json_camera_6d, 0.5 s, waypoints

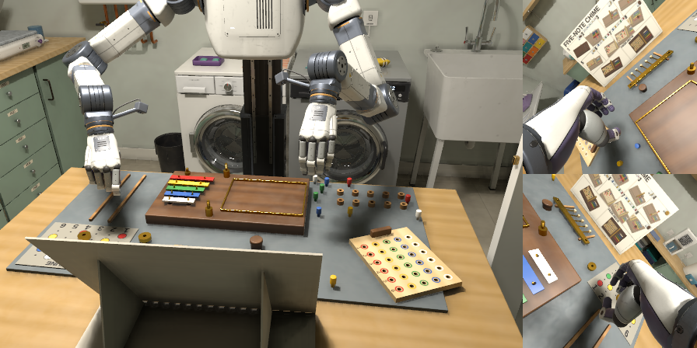R -344 40 1057, 2 87 49, 28 46 -84, 14, tips 18 27 107, 17 67 108, 7 43 74, -10 41 66, -21 39 59. L 109 -21 999, 2 87 49, 27 -47 84, 34, tips 15 -22 124, 21 -71 126, 4 -71 125, -12 -72 122, -27 -74 109. Base. Camera 1490, -2 -88 -48
{"right": {"position": [-0.344, 0.040, 1.057], "rotation": [0.960, -0.156, 0.234, 0.280, 0.461, -0.842], "gripper": 0.014, "thumb": [0.018, 0.027, 0.107], "index": [0.017, 0.067, 0.108], "middle": [0.007, 0.043, 0.074], "ring": [-0.010, 0.041, 0.066], "little": [-0.021, 0.039, 0.059]}, "left": {"position": [0.109, -0.021, 0.999], "rotation": [-0.963, -0.115, 0.244, 0.269, -0.472, 0.840], "gripper": 0.034, "thumb": [0.015, -0.022, 0.124], "index": [0.021, -0.071, 0.126], "middle": [0.004, -0.071, 0.125], "ring": [-0.012, -0.072, 0.122], "little": [-0.027, -0.074, 0.109]}, "base": [0.000, 0.000, 0.000]}

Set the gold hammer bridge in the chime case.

{"right": {"position": [-0.403, 0.062, 1.009], "rotation": [0.907, -0.220, 0.358, 0.420, 0.432, -0.798], "gripper": 0.014, "thumb": [0.018, 0.026, 0.107], "index": [0.017, 0.067, 0.108], "middle": [0.007, 0.043, 0.074], "ring": [-0.010, 0.041, 0.065], "little": [-0.021, 0.039, 0.059]}, "left": {"position": [0.056, 0.011, 0.983], "rotation": [-0.952, -0.131, 0.276, 0.305, -0.460, 0.834], "gripper": 0.034, "thumb": [0.015, -0.023, 0.125], "index": [0.021, -0.071, 0.126], "middle": [0.004, -0.071, 0.125], "ring": [-0.012, -0.072, 0.122], "little": [-0.027, -0.074, 0.109]}, "base": [0.000, 0.000, 0.000]}
